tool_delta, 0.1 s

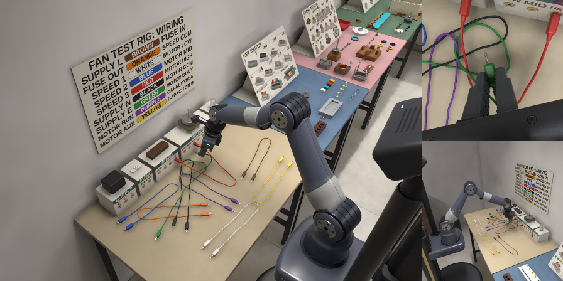R -38 1011 1013, -32 95 4, 15 1 99, 11. Base. Camera 1906, 0 68 73, 100 0 0

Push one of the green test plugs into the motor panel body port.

R478563497491499526489 B500500500
